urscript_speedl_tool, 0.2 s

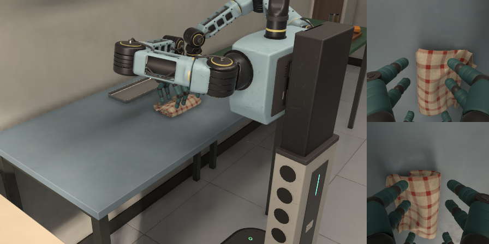R 43 653 1509, 0 100 1, 76 0 -65, 58, tips 18 -38 131, 19 37 131, -19 37 131, -19 -37 131. L -39 654 1414, 0 100 0, -76 -1 66, 58, tips 19 37 131, 19 -37 131, -19 -37 131, -19 37 131. Base. Camera 715, 0 47 88, 100 0 0

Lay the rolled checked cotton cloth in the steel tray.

speedl(in_tool([0.000, 0.000, 0.000, 0.00, 0.00, 0.00]), a=5) # right
rq_move(120) # right
set_thumb([0.000, 0.000, 0.000]) # right
set_index([0.000, 0.000, 0.000]) # right
set_middle([0.000, 0.000, 0.000]) # right
set_ring([0.000, 0.000, 0.000]) # right
speedl(in_tool([0.000, 0.000, 0.000, 0.00, 0.00, 0.00]), a=5) # left
rq_move(121) # left
set_thumb([0.000, 0.000, 0.000]) # left
set_index([0.000, 0.000, 0.000]) # left
set_middle([0.000, 0.000, 0.000]) # left
set_ring([0.000, 0.000, 0.000]) # left
set_base([0.000, 0.000, 0.00])
